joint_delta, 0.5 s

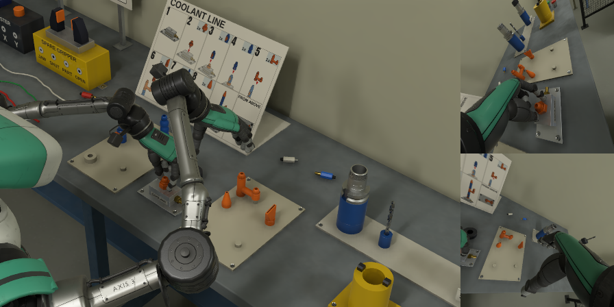R joints 115 19 -67 87 -114 102 -119, 558 -6 277, 0 0 -100, 100 0 0, 96, tips 15 -12 123, 21 106 124, 4 106 125, -13 107 122, -28 104 102. L joints 70 62 -51 111 80 -67 -1, 535 194 54, 0 0 -100, -73 68 0, 6, tips -3 -32 125, 32 -61 126, 7 -43 70, -10 -40 64, -22 -40 57. Torso joints 181. Camera -70 -1083 1249, 41 67 -62, 86 -50 3

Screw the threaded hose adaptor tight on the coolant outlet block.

L500500500500500500500508t518504499i483496499m500500500r500500499l500500500
